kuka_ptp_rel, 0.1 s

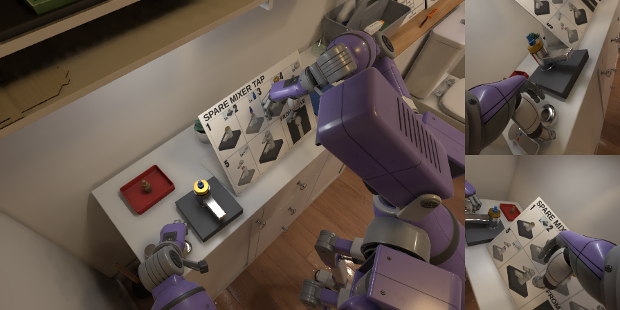R joints 147 58 -71 129 88 -95 63, 447 -157 215, 0 0 -100, 99 14 0, 38, tips 15 20 125, 24 73 125, 6 73 126, -10 41 66. L joints 122 67 -84 98 106 -59 -29, 552 249 32, 0 0 -100, -56 83 0, 67, tips 15 -6 124, 24 -88 125, 6 -88 125, -10 -40 66. Torso joints 257. Camera 308 401 825, 27 -51 -82, -89 -45 -2

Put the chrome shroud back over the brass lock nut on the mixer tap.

L: PTP_REL {A1 -0.46, A2 -0.06, A3 -0.07, A4 -0.03, A5 -0.19, A6 0.45, A7 -0.13}
L: GRIP(67.4)
